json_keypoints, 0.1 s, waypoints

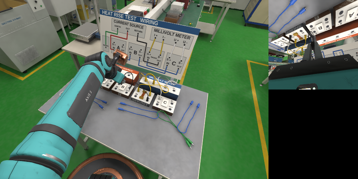R 541 -1 974, 49 -24 -84, 43 90 -1, 11. Camera 67 -167 1484, 64 13 -76, 21 -98 2
{"arm": {"points": [482.4, 27.3, 1074.4, 534.5, -15.7, 973.9, 547.9, 12.8, 973.6]}}

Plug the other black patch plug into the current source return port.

{"arm": {"points": [525.1, 48.1, 1045.6, 604.3, -2.6, 970.5, 613.2, 15.3, 970.4]}}
